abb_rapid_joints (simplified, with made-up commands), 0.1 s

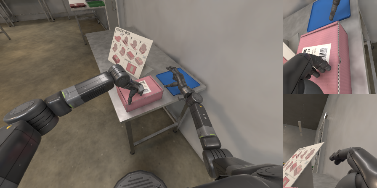R joints 17 19 6 78 -60 26 107, 618 -306 924, 78 50 -38, 54 -22 81, 96, tips 15 -12 123, 24 106 124, 6 106 125, -10 41 65, -21 39 59. L joints 73 11 -78 81 60 -67 22, 506 -75 901, -8 10 -99, -67 73 13, 86, tips 15 2 124, 21 -96 125, 5 -101 125, -12 -96 122, -28 -96 107. Torso joints 311. Base. Head -12 46. Camera 84 -19 1401, 66 -14 -74, -21 -98 0
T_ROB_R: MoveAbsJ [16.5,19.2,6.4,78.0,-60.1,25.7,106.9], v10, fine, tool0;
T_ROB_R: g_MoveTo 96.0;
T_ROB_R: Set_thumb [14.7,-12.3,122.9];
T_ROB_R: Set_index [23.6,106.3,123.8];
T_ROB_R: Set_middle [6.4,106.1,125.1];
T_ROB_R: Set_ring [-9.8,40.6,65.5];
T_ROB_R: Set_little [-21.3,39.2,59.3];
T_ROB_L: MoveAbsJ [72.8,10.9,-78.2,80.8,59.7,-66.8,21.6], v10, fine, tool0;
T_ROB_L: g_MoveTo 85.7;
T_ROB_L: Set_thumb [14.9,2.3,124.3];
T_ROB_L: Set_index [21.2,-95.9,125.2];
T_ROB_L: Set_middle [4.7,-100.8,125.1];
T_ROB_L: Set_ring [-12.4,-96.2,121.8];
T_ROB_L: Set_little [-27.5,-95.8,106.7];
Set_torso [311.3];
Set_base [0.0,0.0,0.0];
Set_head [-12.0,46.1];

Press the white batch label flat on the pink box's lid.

T_ROB_R: MoveAbsJ [18.5,17.0,6.6,75.0,-60.6,26.5,104.4], v150, fine, tool0;
T_ROB_R: Set_thumb [14.8,-12.6,122.9];
T_ROB_R: Set_index [23.5,106.3,123.8];
T_ROB_R: Set_middle [6.3,105.9,124.8];
T_ROB_R: Set_ring [-9.8,40.6,64.9];
T_ROB_R: Set_little [-21.1,39.2,59.0];
T_ROB_L: MoveAbsJ [72.6,10.4,-78.7,79.4,60.8,-67.8,20.9], v80, fine, tool0;
T_ROB_L: g_MoveTo 70.3;
T_ROB_L: Set_thumb [14.8,2.8,124.1];
T_ROB_L: Set_index [20.9,-95.9,125.2];
T_ROB_L: Set_middle [4.7,-86.8,126.0];
T_ROB_L: Set_little [-27.4,-96.6,106.7];
